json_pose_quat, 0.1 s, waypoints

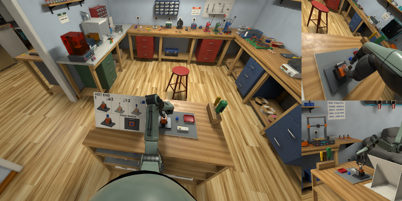R 657 -221 139, 1 0 -100, 34 -94 0, 13, tips 20 33 148, 20 80 150, 8 52 89, -13 48 79. Base. Camera 110 -14 865, 69 -12 -71, -17 -98 0
{"arm": {"position": [0.657, -0.221, 0.139], "rotation": [0.000, -0.985, -0.174, -0.003], "gripper": 0.013, "thumb": [0.020, 0.033, 0.148], "index": [0.020, 0.080, 0.150], "middle": [0.008, 0.052, 0.089], "ring": [-0.013, 0.048, 0.079]}, "base": [0.000, 0.000, 0.000]}

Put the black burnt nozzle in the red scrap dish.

{"arm": {"position": [0.657, -0.220, 0.140], "rotation": [0.001, -0.984, -0.180, -0.001], "gripper": 0.009, "thumb": [0.020, 0.037, 0.148], "index": [0.020, 0.076, 0.150], "middle": [0.008, 0.053, 0.089], "ring": [-0.013, 0.049, 0.080]}, "base": [0.000, 0.000, -0.001]}
